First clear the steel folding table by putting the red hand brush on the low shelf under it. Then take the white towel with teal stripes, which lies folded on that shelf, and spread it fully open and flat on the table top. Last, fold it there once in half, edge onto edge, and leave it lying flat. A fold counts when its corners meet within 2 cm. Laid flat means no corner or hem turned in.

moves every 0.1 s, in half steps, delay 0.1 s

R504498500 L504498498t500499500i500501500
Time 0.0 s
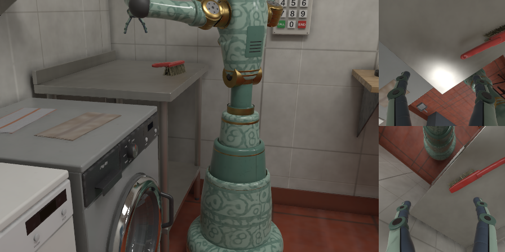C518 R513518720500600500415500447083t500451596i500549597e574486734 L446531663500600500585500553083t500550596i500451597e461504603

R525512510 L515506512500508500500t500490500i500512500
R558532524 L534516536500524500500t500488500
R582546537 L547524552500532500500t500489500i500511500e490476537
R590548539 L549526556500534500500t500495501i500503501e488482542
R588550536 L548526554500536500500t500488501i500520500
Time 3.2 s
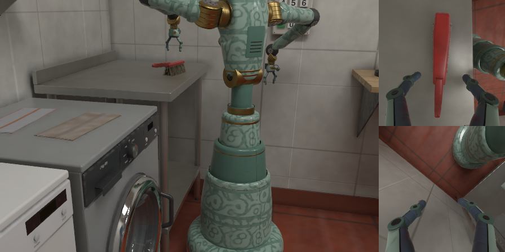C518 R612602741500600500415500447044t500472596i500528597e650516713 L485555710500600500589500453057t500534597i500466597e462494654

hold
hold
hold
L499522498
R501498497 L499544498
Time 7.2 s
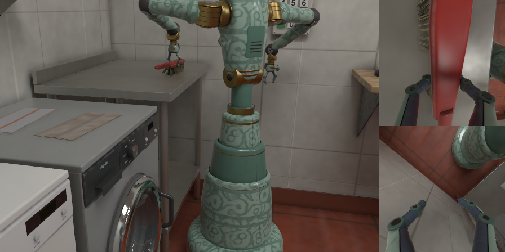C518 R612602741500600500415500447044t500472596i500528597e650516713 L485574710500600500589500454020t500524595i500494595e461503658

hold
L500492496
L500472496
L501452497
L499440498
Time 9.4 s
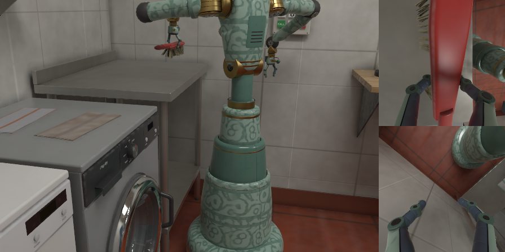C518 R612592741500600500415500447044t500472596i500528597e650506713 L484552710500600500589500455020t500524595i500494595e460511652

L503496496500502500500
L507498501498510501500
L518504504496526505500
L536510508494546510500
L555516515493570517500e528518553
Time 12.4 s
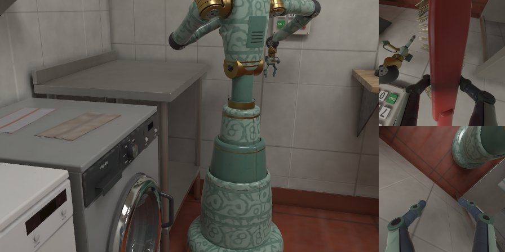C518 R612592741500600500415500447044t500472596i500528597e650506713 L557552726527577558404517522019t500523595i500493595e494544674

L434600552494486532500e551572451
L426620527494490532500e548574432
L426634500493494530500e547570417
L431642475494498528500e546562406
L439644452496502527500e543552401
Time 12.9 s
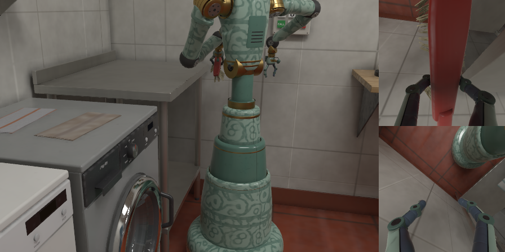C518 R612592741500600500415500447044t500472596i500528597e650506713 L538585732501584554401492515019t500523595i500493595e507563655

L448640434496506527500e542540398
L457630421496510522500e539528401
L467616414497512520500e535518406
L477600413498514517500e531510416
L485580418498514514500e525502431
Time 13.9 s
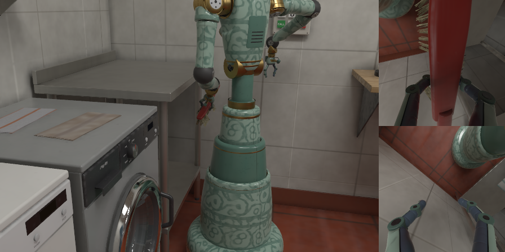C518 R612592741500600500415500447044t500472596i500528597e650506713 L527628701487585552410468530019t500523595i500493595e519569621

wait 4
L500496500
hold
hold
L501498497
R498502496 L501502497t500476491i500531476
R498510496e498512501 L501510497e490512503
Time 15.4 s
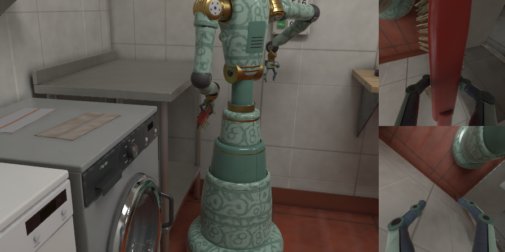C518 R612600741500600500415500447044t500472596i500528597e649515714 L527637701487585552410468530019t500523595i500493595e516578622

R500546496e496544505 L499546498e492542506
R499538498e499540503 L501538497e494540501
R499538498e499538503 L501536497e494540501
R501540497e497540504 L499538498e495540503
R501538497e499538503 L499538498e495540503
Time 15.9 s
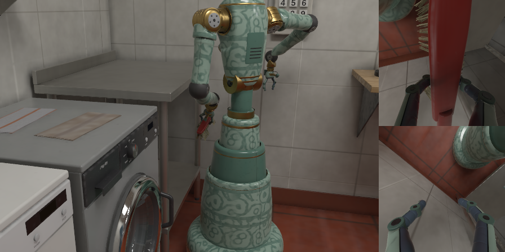C518 R612613741500600500415500447044t500472596i500528597e649526715 L527649701487585552410468530019t500523595i500493595e514589623

R499536498500500500500e499536503 L499536498e494540501
R498538496e497538504 L498538496e494540501
R498538496e497538504 L500538496e494540501
R499538498e497540504 L501538497499500498500e495540503
R501538497e499538503 L500536500e495540503
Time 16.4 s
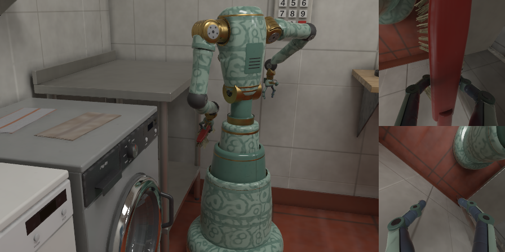C518 R612624741500600500415500447044t500472596i500528597e648536716 L527660701487585552410468530019t500523595i500493595e513600624

R499538498e497538504 L500538500e495540503
R499538498e497538504 L501538497e495540503
R501538497e497538504 L499538498e494540501
R501538497e497538504 L499538498e495542503
R499538498e497538504 L499538498e494542501
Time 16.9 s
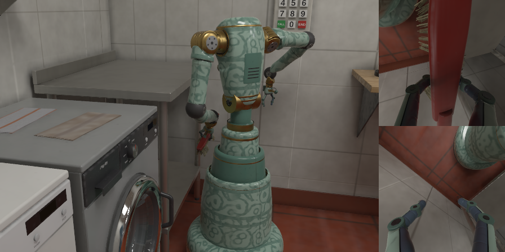C518 R612634741500600500415500447044t500472596i500528597e648546716 L527671701488585551410469530019t500523595i500493595e512611624

R499538498e498538505 L499538498e494542501
R499540498e497538506 L499538498e492542502
R499536498e498534505 L499534498e490542503
R499526498e499528503 L500526500e489540501
R499516498 L500516500e492528502
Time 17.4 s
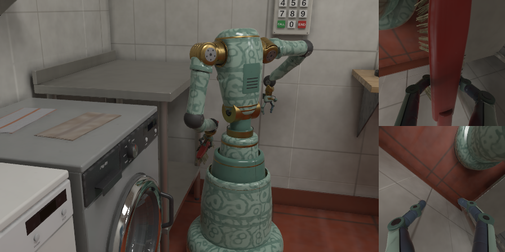C518 R612645741500600500415500447044t500472596i500528597e647555717 L527681701488585551410469530019t500523595i500493595e509622625

L499506498501500502500e495512503
hold
hold
hold
hold
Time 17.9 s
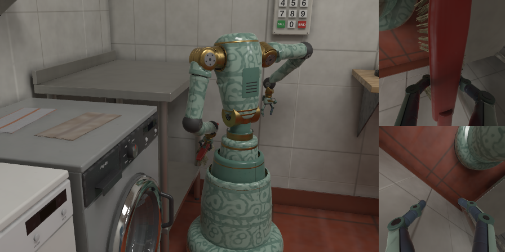C518 R612646741500600500415500447044t500472596i500528597e647556717 L527683701487585551410468530019t500523595i500493595e509623625

L488496506500498500500
L459492526496488502500e496502522
L420484550490476503500e497504542
L391474563484464504500e500504561
L373464563479456504500e505502574
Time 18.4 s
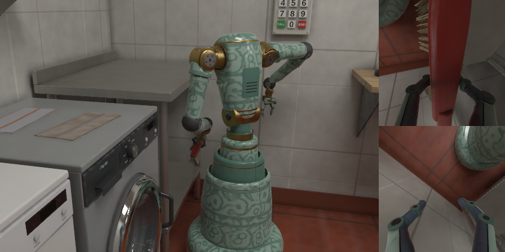C518 R612646741500600500415500447044t500472596i500528597e647556717 L508679712475588540407467514019t500523595i500493595e508624633

L371456555476452501500e510498585
L382452541475448499500e513492590
L401452526474448498500e515486591
L430458513473454496500e519482585
L463466506477462494500e519480571
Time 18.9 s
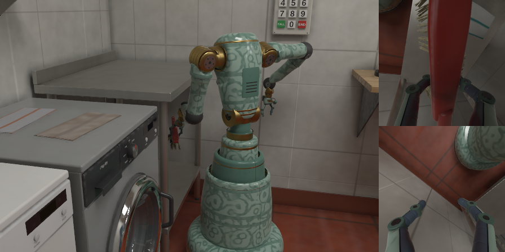C518 R612646741500600500415500447044t500472596i500528597e647556717 L483669720467594508407469483019t500523595i500493595e511622655

L485476501484474495500e514484549
L495486498492486497500e508490525
L499494498
hold
hold
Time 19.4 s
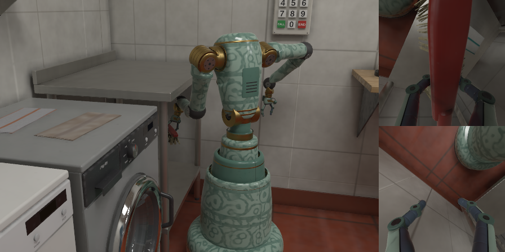C518 R612646741500600500415500447044t500472596i500528597e647556717 L481666720470595496408470473019t500523595i500493595e513619662

hold
R499502498 L499500498
R499510498e496510505 L499508498e493510499
R501520497e497518506 L501520497e489524497
R500528496e497526506 L501530497e489536497
R499536498e495534507 L501538497e490542498
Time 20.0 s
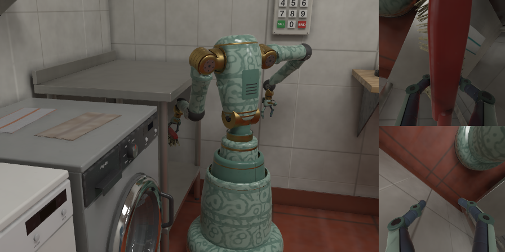C518 R612651741500600500415500447044t500472596i500528597e647560718 L481671720470595496408470473019t500523595i500493595e512624661

R501546497e494542510 L499546498e488544499
R501550497e494548510 L499550498e489544501
R499548498500500500500e496546509 L501548497e492544502
R499542498e496542509 L501542497e492544502
R501536497e495536507 L499536498e492544502
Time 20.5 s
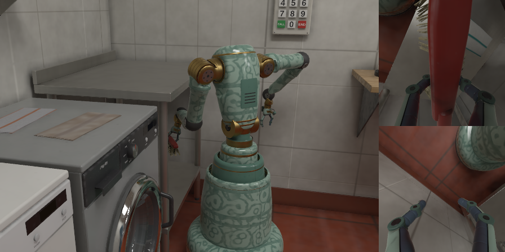C518 R612664741500600499415500447044t500472596i500528597e645571721 L481684720470595496409470473019t500523595i500493595e509636660

R501536497e495536507 L499536498e492544502
R499540498e494538510 L499538498e494544501
R499540498e494538510 L501538497e494544501
R499540498e494538510 L502540499e492544502
R499538498e494536510 L500538500500500500500e493544504
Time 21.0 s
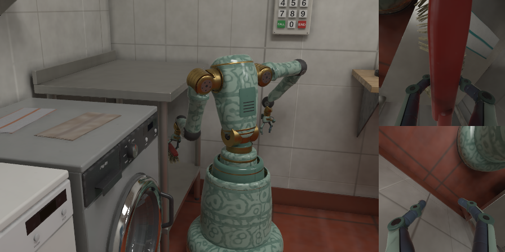C518 R612675741500600499415500447044t500472596i500528597e644580723 L481695720470595496408470473019t500523595i500493595e508648660

R501540497e494538510 L499538498e495544503
R501538497e494536510 L499536498e494544501
R499538498e494538510 L501538497e492544502
R499540498e494538510 L501540497e492544502
R501540497e492538511 L499538498e492544502
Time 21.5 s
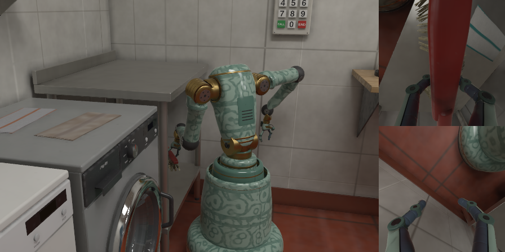C518 R612686741500600499415500447044t500472596i500528597e642589725 L481706720470595496408470474019t500523595i500493595e506660659

R501538497e492536511 L500536500e492544502
R499538498e492536511 L500538500i500531477e492544502
R499538498e490536512 L500538500e492544502
R499538498e491534514 L499536498e491544500
R499538498e491536514 L499536498e489544501
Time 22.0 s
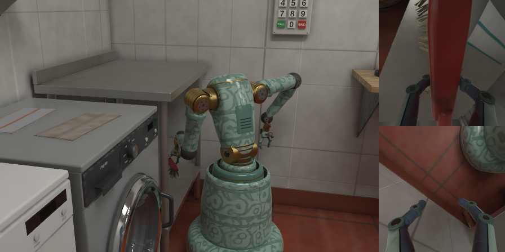C518 R612697741500600499415500447044t500472596i500528597e640598728 L481717720470595496408470474019t500523595i500493595e504672659

R499536498e489532514 L500534500e487544500
R499528498e487524514 L500526500e487544500
R500518500e489514513 L500516500e488532499
Re493506508 Le489514501
hold
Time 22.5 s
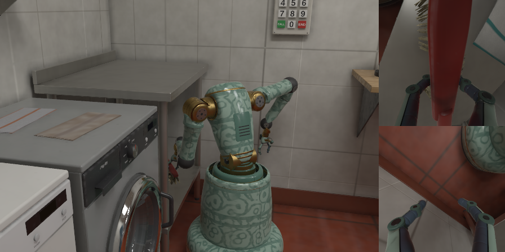C518 R612703741500600500415500447044t500472596i500528597e637603731 L481723720470595496409470473019t500523595i500493595e501681659

hold
hold
L500526500502502499500
L498550501
L497554499503500501500
L499546498
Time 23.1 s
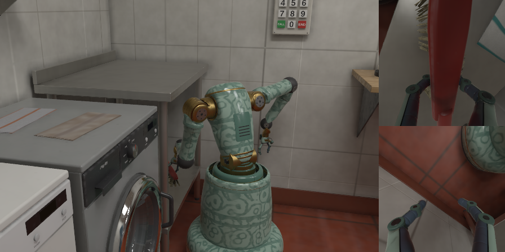C518 R612704741500600499415500447044t500472596i500528597e637603731 L480730720470595497408470474019t500523595i500493595e501681659

L501536497
L499526498
L499514498
hold
hold
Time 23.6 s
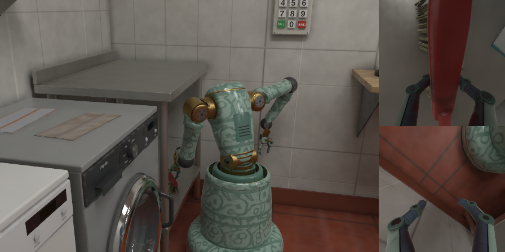C518 R612704741500600499415500447044t500472596i500528597e637603731 L480738720469595497408470473019t500523595i500493595e501681660

hold
Lt500487497i500518491
Lt500499500i500501500
Lt500502500i500498500
L500500500t500503500i500496501
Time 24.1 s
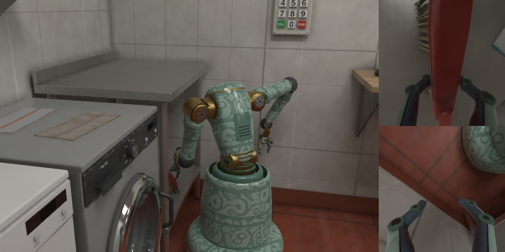C518 R612704741500600499415500447044t500472596i500528597e637603731 L480738720469595497408470473023t500526595i500493595e501681660

Lt500509500i500483501
Lt500521500i500466499
Lt500517501i500469499
Lt500508500i500482499
Lt500496500i500496500
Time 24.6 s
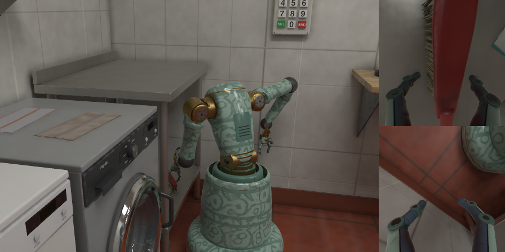C518 R612704741500600499415500447044t500472596i500528597e637603731 L480738720469595497408470473074t500545596i500460596e501681661

Lt500494500
hold
hold
L499486498
L496466497
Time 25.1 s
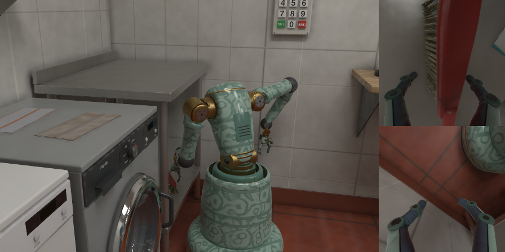C518 R612704741500600499415500447044t500472596i500528597e637603731 L480737720469595498408470473067t500539596i500462597e501681660

L494452497
L494446497
L494446497
L494446497
L496458497
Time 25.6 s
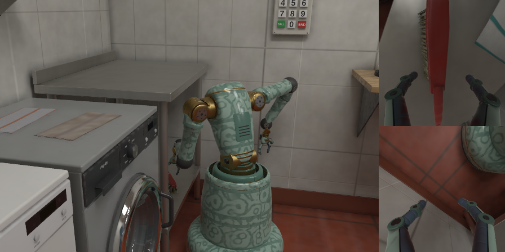C518 R612704741500600499415500447044t500472596i500528597e637603731 L479724720469595498408470473067t500539596i500462597e499681658

L499480498
hold
hold
L497498499500498500500
L488498495504488498500
L473500487506470495500
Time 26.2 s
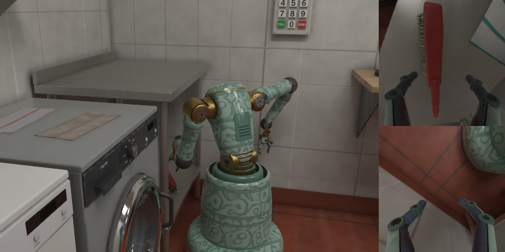C518 R612704741500600499415500447044t500472596i500528597e637603731 L478721720469595497409470472067t500539596i500462597e499681658

L453502475512448492500
L436502463515428490500
L424504449517410489500
L419508434519398488500
L417510421519390488500
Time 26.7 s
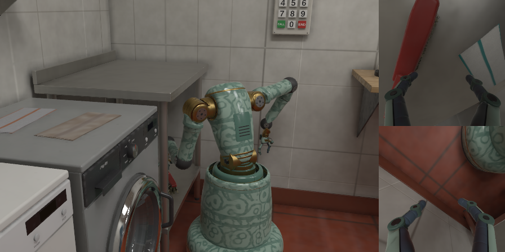C518 R612704741500600499415500447044t500472596i500528597e637603731 L463722710481598494442483420067t500539596i500462597e498681655

L423510412519388488500
L434512406515390490500
L445512407513398491500
L456510415512410492500
L469508426508428494500
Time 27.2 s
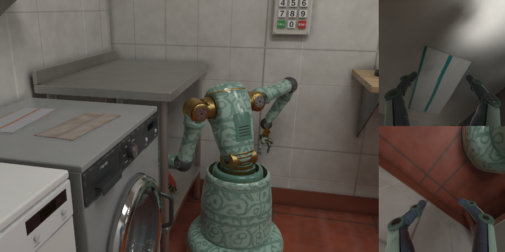C518 R612704741500600499415500447044t500472596i500528597e637603731 L445725687496600497535499406067t500539596i500462597e498682651

L481506447504448495500
L491502469503470496500
L496500488
hold
hold
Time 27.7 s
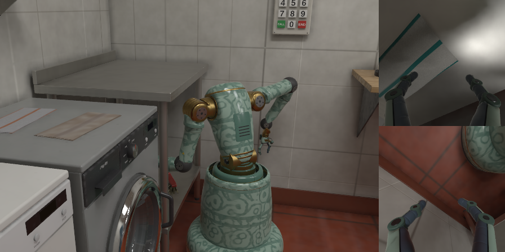C518 R612704741500600499415500447044t500472596i500528597e637603731 L442727677500600500564500423067t500539596i500462597e498682650

hold
L500504500i500501500
L494536501t500496500i500505500
L489568501
L491572500t500496500i500505500
L494562501t500497500i500504500
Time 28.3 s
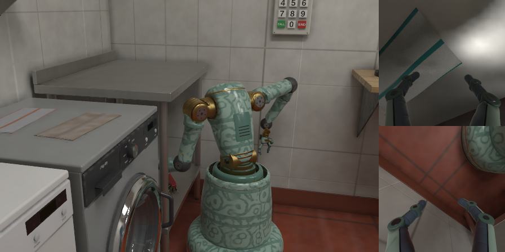C518 R612704741500600499415500447044t500472596i500528597e637603731 L440736677500600500563500423059t500536596i500466597e496681651

L497548499
L500534500501500502500t500502500
L500522500t500493500i500514499
L499514498t500498500i500501500
L501508497t500491500i500512499
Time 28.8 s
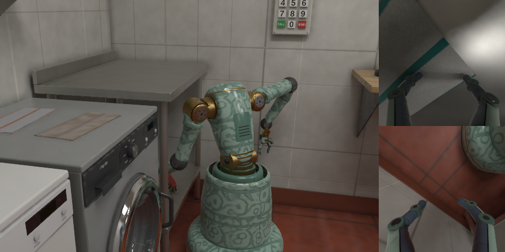C518 R612704741500600499415500447044t500472596i500528597e637603731 L440746678500600500563500423050t500533596i500473597e493680653

Lt500499500i500495500
Li500494501
Lt500499501i500492501
Li500492501
L502506499i500492501
L502504499
L502502499t500498500i500499500
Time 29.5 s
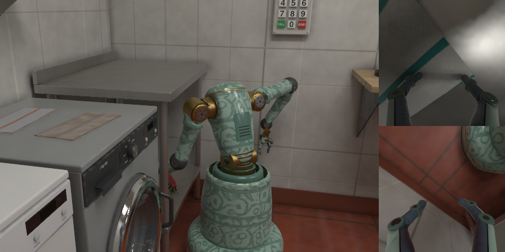C518 R612704741500600499415500447044t500472596i500528597e637603731 L440746678500600500563500423054t500532596i500467597e493680653

Lt500493500i500510500
Lt500489499i500517498
hold
Lt500490499i500514498
Lt500490499i500511498
Lt500491499i500509498
